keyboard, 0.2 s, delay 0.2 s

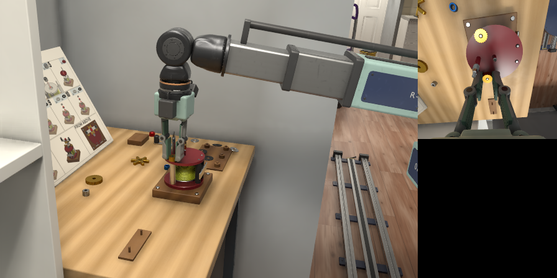R -62 361 837, -1 100 -1, 95 0 -32, 17. Base. Camera 466, 2 36 93, 100 -4 0

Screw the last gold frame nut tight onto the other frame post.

> e23 x7
